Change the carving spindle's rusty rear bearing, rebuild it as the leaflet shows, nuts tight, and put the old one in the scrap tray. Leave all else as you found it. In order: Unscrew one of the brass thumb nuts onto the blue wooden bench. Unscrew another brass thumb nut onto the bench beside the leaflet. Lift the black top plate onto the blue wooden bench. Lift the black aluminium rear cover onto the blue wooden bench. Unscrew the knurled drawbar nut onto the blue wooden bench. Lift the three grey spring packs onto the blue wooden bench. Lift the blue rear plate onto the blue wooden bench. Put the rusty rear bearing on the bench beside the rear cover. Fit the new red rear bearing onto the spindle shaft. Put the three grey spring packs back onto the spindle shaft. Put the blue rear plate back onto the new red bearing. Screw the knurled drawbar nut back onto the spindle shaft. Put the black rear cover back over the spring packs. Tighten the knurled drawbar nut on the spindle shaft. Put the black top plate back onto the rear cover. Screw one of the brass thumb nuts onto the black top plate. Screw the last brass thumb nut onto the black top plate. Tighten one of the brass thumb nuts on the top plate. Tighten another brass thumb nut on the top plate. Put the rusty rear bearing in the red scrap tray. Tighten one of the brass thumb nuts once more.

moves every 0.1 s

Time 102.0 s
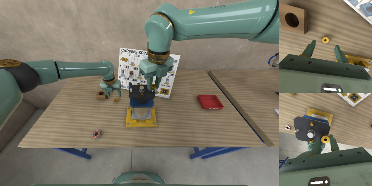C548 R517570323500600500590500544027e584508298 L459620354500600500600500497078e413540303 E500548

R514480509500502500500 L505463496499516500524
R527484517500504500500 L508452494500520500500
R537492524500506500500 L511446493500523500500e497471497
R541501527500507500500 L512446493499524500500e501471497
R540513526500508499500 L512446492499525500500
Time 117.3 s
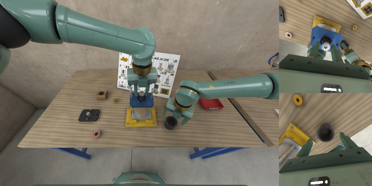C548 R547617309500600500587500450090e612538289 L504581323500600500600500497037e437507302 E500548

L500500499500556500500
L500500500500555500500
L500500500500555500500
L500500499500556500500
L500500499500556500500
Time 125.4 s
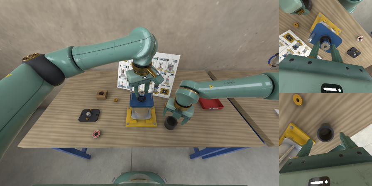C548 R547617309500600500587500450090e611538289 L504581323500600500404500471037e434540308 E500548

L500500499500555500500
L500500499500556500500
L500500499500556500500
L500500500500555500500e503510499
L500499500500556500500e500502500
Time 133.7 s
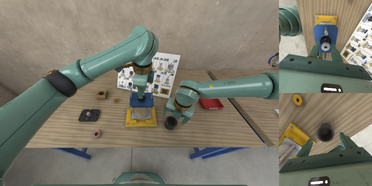C548 R547617309500600500587500450090e612538289 L504581323500600500526500596037e437551307 E500548

L500499500500512500463
hold
L500500499500496500500
L500500499500476500500
L500500499500455500500
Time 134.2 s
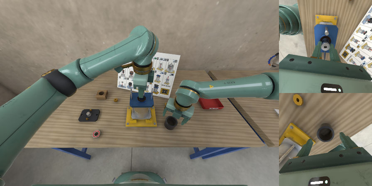C547 R547617309500600500587500450090e612538289 L504581323500600500508500600027e437550307 E500548

L500500499500445500500
L500500499500444500500
L500499500500445500500
L500499500500445501500
L500499500500445501500
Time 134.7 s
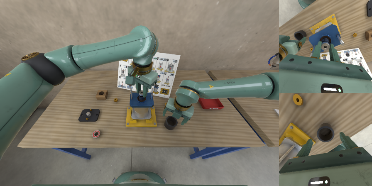C548 R547617309500600500587500450090e612538289 L504581323500600500418500557027e434538308 E500548

L499499499500445500500
L499499499500444500500
L500499500500444501500
L500499500500445501500
L499499499500445500500
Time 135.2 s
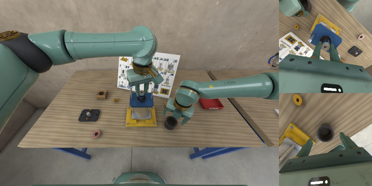C547 R547617309500600500587500450090e611538289 L504581323500600500410500457027e433525307 E500548

L499499499500445500500
L500499499499445501500
L500499499499444501500
L499499499500444500500
L499499499500445500500
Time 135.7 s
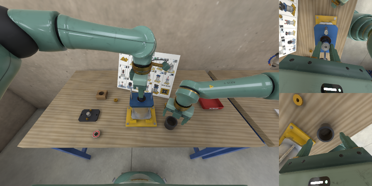C548 R547617309500600500587500450090e611538289 L504580323501600501492501400027e434514304 E500548

L500499499499444501500
L500499499499444501500
L499499499499445500500
L499499499500444500500
L500499499500444500500
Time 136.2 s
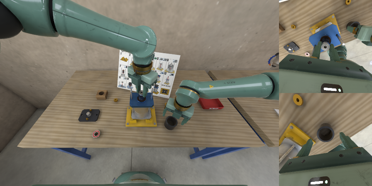C548 R547617309500600500587500450090e612538289 L504580323500600500583500444027e439502300 E500548

L500499499499445500500e506490495
L500499499499445500500e501498499
L499499499500445500500e499500500
L500499499500444500500e500500500
L500499499500444500500e501498499
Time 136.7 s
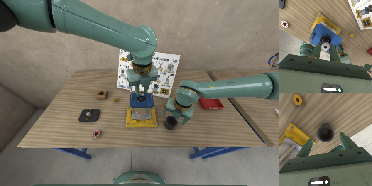C548 R547617309500600500587500450090e611538289 L504581323500600500590500543027e440500298 E500548

L500499499500449500500
L500499499500467500500
Le501497498
L500499499500498500500
hold
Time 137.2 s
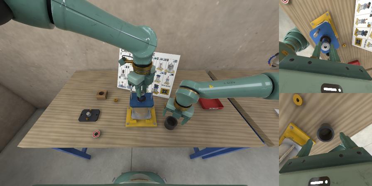C548 R547617309500600500587500450090e612538289 L504580323500600500566500575027e442497297 E500548

hold
L500499499500501500510
L500499499500505500500
L500499499500523500500
L500500499500544500500
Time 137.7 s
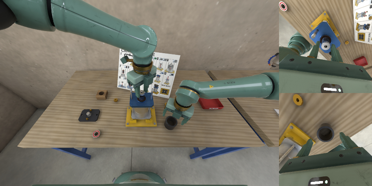C547 R547617309500600500587500450090e611538289 L504580323500600500582500557037e441499298 E500548

L499500500500554500500
L499500500500555500500
L500500500500556500500
L500500499500555500500
L500500499500555500500
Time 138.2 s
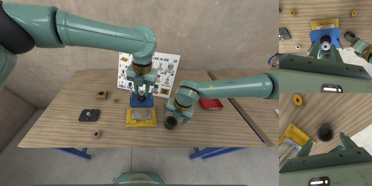C548 R547617309500600500587500450090e611538289 L504580323500600500590500457037e435511303 E500548

L500500499500556500500
L500500500500555500500
L500500500500556500500
L500500499500556500500
L500501499501556500500
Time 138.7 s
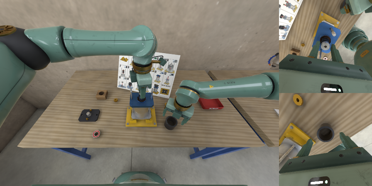C548 R547617309500600500587500450090e612538289 L504580323500600500508500400037e433523306 E500548

L500500500501555500500
L500500500500555500500
L500500499500556500500
L500500499500556500500
L500500499500556500500e503524501
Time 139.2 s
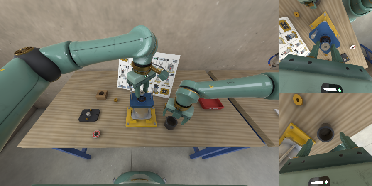C548 R547617309500600500587500450090e612538289 L504580323500600500418500443037e433534308 E500548

L500500499500555500500
L500500499500555500500
L500500499500556500500
L500500500501555500500
L500500500501556499500
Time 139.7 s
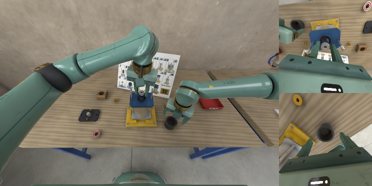C548 R547617309500600500587500450090e611538289 L504580323500600500409500542037e436545308 E500548

L500500499500555500500e502509499
L500500499500556500500e501502500
L500500500500556500500e500499500
L500500500500555500500e499499500
L499499499500555500500
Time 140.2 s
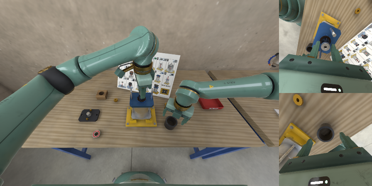C548 R547617309500600500587500450090e611538289 L504581323500600500491500600037e436548307 E500548

L499500499500552500500
L500500499500532500500
L501500499500511500463
L500499499500502500500
L500500500500496500500
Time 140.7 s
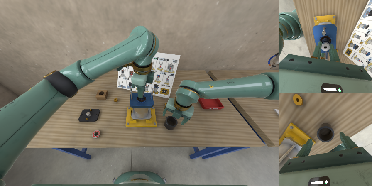C548 R547617309500600500587500450090e611538289 L504581323500600500530500595025e437551307 E500548

L500500499500477500500
L500499499500456500500
L500499499500446500500
L500499499500444500500
L500499499500444500500
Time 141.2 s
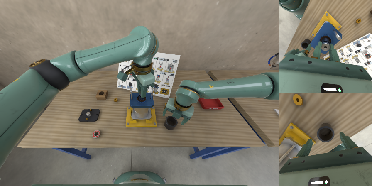C548 R547617309500600500587500450090e612538289 L504581323500600500448500585025e435542308 E500548

L500499500500445500500
L499499500500444500500
L499499499500445500500
L500499499500445501500e500482499
L500499500500444501500
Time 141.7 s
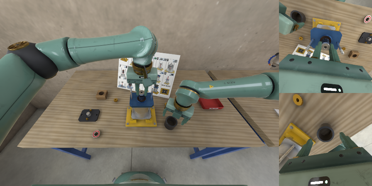C548 R547617309500600500587500450090e611538289 L504580323500600500400500498025e433531307 E500548

L500499500500444500500
L499499499500444500500
L499499499500444500500
L500499499499444500500
L500499499499444501500
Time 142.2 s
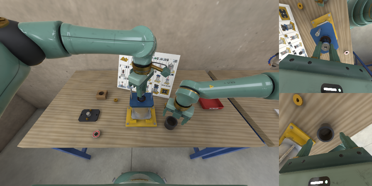C548 R547617309500600500587500450090e612538289 L504580323500600500452500412025e433519306 E500548

L500499499499444501500
L499499499499445500500
L499499499500444500500
L500499499499444500500e510475491
L500499499499444500500
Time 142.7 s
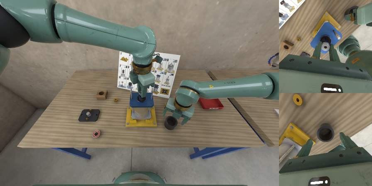C548 R547617309500600500587500450090e612538289 L504580323500600500553500415025e437507302 E500548

L500499499499444500500
L499499499500445500500
L499499499499444500500e506490495
L500499499499444500500e501498499
L500499499500444500500e500500500
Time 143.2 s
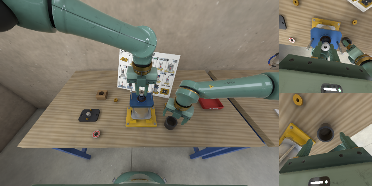C548 R547617309500600500587500450090e612538289 L504581323500600500600500503025e440500298 E500548

L500499499500444500500e499502501
L500499499500445500500e500500500
L500498499500449500500
L500495499500467500500
L500493499500488500500
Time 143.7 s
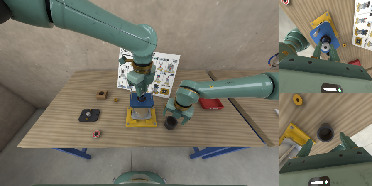C548 R547617309500600500587500450090e611538289 L504580323500600500568500574025e442497297 E500548

L500495499
hold
hold
L500489500
R500498500500501499500 L499478500
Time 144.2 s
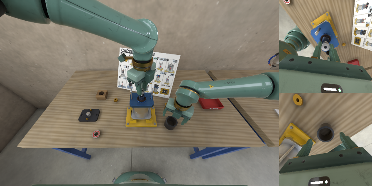C548 R547617309500600500587500450090e611538289 L504576323500600500567500574025e442496296 E500548

R499489500500503499500 L498469498
R498477500500507500500 L494466495500501500500
R497463500500512500500 L481473486500505500500
R497452500500515500500 L467485476500509500500
R496446500500516500500 L458494470499511500500
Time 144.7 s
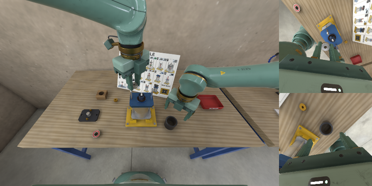C548 R546600309500600500575500434090e612530288 L494563316501600501573499568025e431488290 E500548

R496444500500517500500 L455499467499512501500
R496445501500518500500 L455505467499513501500
R494446502499518500460 L457513469499514501500
R485449504499520500460 L463527473499515501500
R474455507500522499468 L472540479499515501500
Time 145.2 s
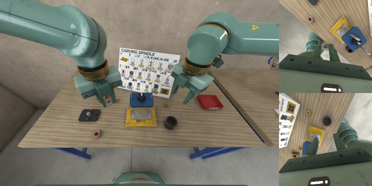C547 R541571311500600500548500412047e610517287 L472571300500600500588500547025e407491283 E500548

R463469512500522499500 L483549488500514500500
R454482516499521500500 L491554493500514500500
R449493517500519500500 L495555495500513500500
R447500517500518500500 L497555496500512500500
R448508517501518501500 L497555497501512499500
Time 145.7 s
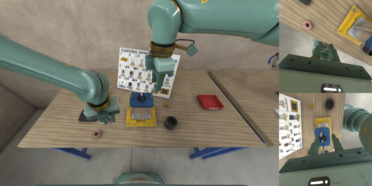C548 R515565320501600499513499401040e586511298 L468601297499600499597501524025e405508293 E500548

R453514515501517501500 L496555497501512499500
R470521510501510501500 L497554497500512500500
R487525505 L498553497500512500500e498552510
R497519502 L500547498501510500500e495553505
R499510499 L499540499501508499500
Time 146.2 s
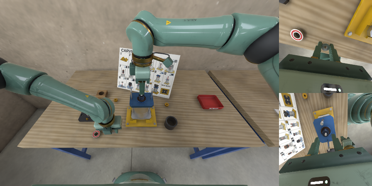C548 R504574324500600500500500400040e573518304 L466629296500600499600500504025e405533300 E500548

L499527500501505499500
R500500500500500500500 L500515500
hold
L500501499
hold
hold
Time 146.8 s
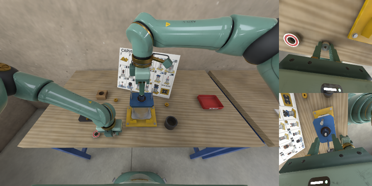C548 R504575324500600500500500400040e573518304 L466634296500600500600500500025e405540300 E500548

R501507499 L500500500500500501523
R501515499 L500499500
R501521499
R500524499 L500497499
R500522499 L500489499
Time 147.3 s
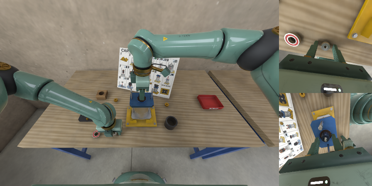C548 R505585324500600500500500400040e574523305 L466633296500600500600500500048e406540300 E500548

R500516499 L500480500
R501510499 L500473500
R500505500 L500472499
R500502500 L500482500
L500494500
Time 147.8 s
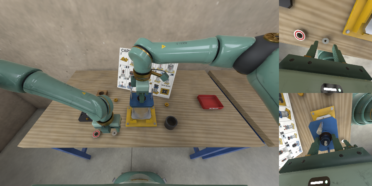C547 R505589324500600500500500400040e574526306 L466622296500600501600500501048e404531299 E500548

hold
R500499499500500500460
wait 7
L500500500
hold
hold
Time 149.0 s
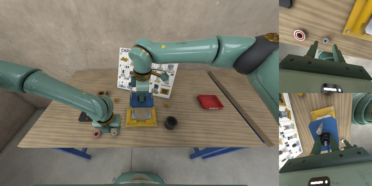C548 R505589324500600500500500400027e574526305 L466622296500600500600500500048e404531299 E500548

R500489500 L500490500500505499500
R500478499 L501479500500510499540
R500468499 L502465500500516500540
R501464499 L502454501500520501540
R502461500 L503448502500522500518
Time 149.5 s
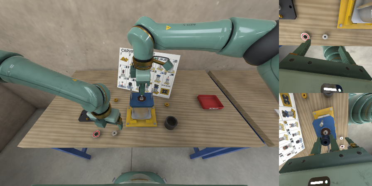C548 R505575324500600500500500400027e574519304 L467605297500600501597500474102e402521296 E500548

R506463500500498500500 L504447503499523500500
R522473502500491500500 L504448502499523500500
R539484505500484500500 L504448503500524500500
R550493506500479500500 L506448504500525501500
R555498507500477499500 L509448506500525501500
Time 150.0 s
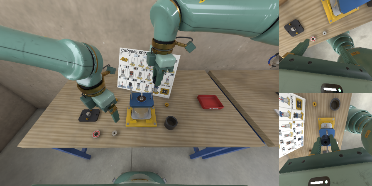C548 R522565326499600501526501403027e586511298 L469577299500600500576500435102e399506289 E500548

R555504507500476499500 L517454512500528501500
R552512506500474499500 L526463519500530500500
R545526506499472500500 L535476525499529500500
R534539505499472500500 L540489529500527500500
R521548503500474499500 L542498531500525500500
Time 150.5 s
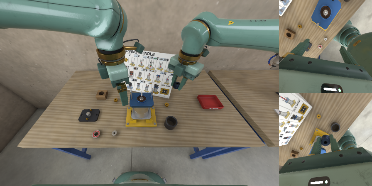C548 R546578329500600499569500428027e605516290 L486563311500600500533500406102e413502294 E500548

R511552501501476500500 L542502531500524500500
R505555500501477500500 L540509529501523500500
R504555500500477500500 L536516525501521500500
R503554500500478500500 L523521516501513499500
R503554500501478501500 L510523507
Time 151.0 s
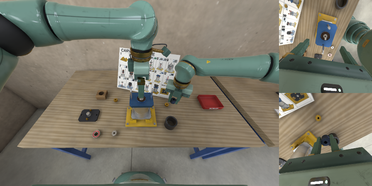C548 R549608329500600499593500463027e606530292 L503571323500600499500499400102e433512303 E500548

R502555500501478500500 L502517501
R502553500501478500500 L500509500
R501547500500480500500 L500503500
R500539500500484501500
R499526499501491501500
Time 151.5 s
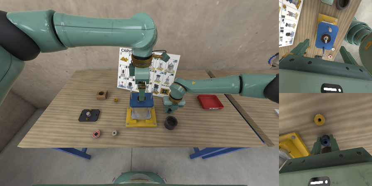C548 R550634329500600499600500499027e603544295 L503574323500600500500500400102e433516305 E500548

R500515499501497500500
R500505500
R500502500500500500500
hold
hold
R500501500500500500519 L500509500
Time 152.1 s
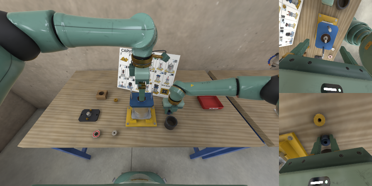C547 R550635329500600500600500500027e602546295 L503574323500600500500500400102e433516305 E500548

R500500500 L501519500
L501528499
L501532499
L500529499
R500498500 L500522499
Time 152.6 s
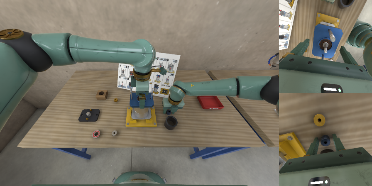C548 R550636329500600500600500500046e602546295 L504590323500600500500500400102e434525307 E500548

R500490500 L500513499
R500480500 L500506499500500500460
R500472499 L500502499500500500460
R500470499 L500501500500500500460
R500481499 L500500500500500500490
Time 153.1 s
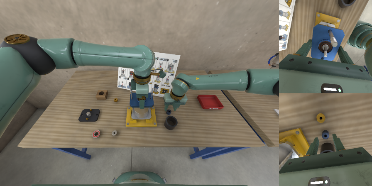C547 R550624329500600500600500500046e605539294 L504592323500600500500500400083e434527307 E500548

R500494500 L500500500500500500490
L500500500500500500490
hold
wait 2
L500491500
L500480499
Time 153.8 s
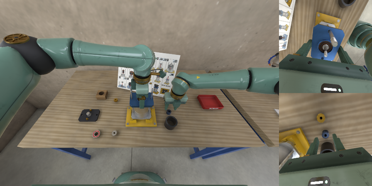C548 R550624329500600500600500500046e605539294 L504591323500600500500500400083e434526307 E500548

L500468499
R500497499500501500500 L500462499
R500490499500505500500 L500460500
R500480499500509500512 L499460500
R498465499500515500500 L495462500
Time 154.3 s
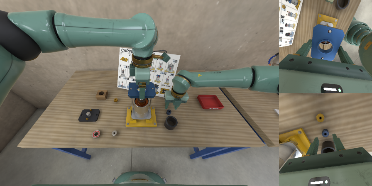C548 R550619329500600500600500493051e605536293 L504572323500600499500499400083e433515304 E500548

R497453499500520500500 L487466500
R496448499500522500500 L470477501
R496447499500523500500 L455490501
R495447499500523499500 L447497502
R495447498499523499500 L445500502
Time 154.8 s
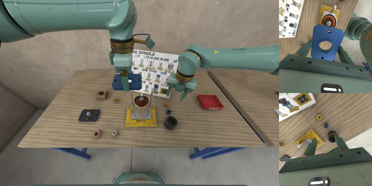C548 R548592329500600501589500454058e607524290 L486563324501600500500500400083e417510299 E500548

R494448498499524500500 L447507501
R490449498500525500500 L451516501
R480454497500528500500 L459530501
R469462495499529500500 L471541500
R459476495499528500500 L483549500
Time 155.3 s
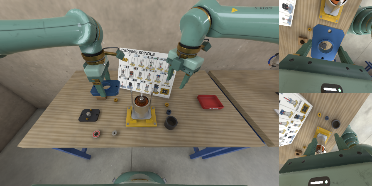C548 R539567328500600500556500417058e601512291 L463575325500600500500500400083e398520293 E500548

R451488493500527500500 L492552499
R448497492500525500500 L496553499
R448502492500524500500 L496553499
R450509493500523500500 L496553499
R456516494501520501500 L497552499
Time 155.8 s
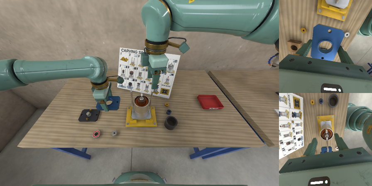C548 R512565324501600499512499401058e579511300 L460604325500600499500499400083e395538294 E500548

R472522496501512501500 L498553499
R489523498 L498551499
R498517499 L500545499
R500509500 L501537499
L500523499
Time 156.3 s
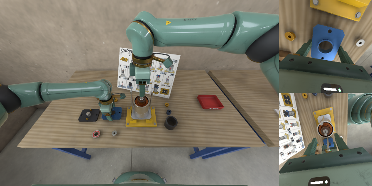C548 R504574323500600500501500400058e573517303 L459629325500600499500499400083e397554293 E500548

R500501499500500500500 L500513499
hold
L501501499
hold
hold
R501508500 L500501500500499500523
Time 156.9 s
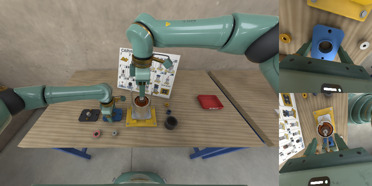C547 R504575324500600500501500400058e573517304 L459634325500600499500499400083e398556293 E500548

R501517500
R501526500
R500531499 L501497499
R500528499 L501489499
R500521499 L500480500
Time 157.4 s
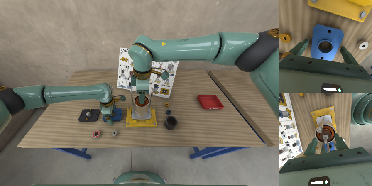C548 R505588324500600500501500400058e573525305 L459632325500600500501500400106e398555293 E500548

R500513500 L499473500
R500507499500500500460 L499470498500500500460
R500502499500500500460 L497477493
R500500499500500500460 L492486486
R500500500500500500490 L485488475
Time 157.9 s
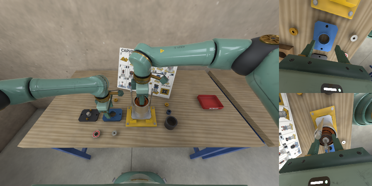C548 R505593324500600500501500400041e573527306 L457620322500600500501500400066e393548292 E500548

R500500500500500500490 L480486465
R500500500501500500490 L477489459
L476496458
L476506460
L479515463
